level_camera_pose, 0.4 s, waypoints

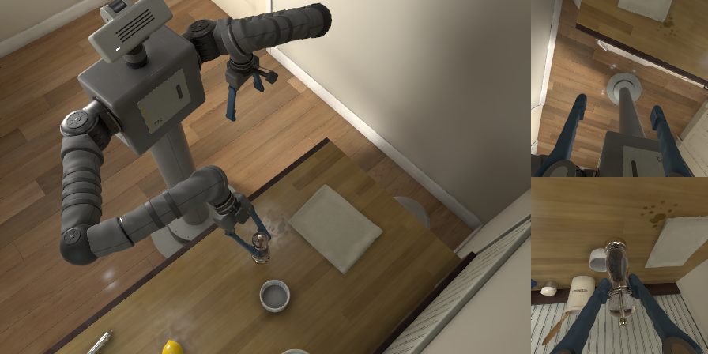R -30 1132 390, 50 79 -35, 59 -1 81, 37. L -73 1019 800, 0 100 0, -61 0 -79, 124. Camera 1315, -1 88 47, 100 1 0
R492783348550579465559499581037 L482755450500600500439500421124

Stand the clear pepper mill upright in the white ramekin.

R502784322550579464559500581027
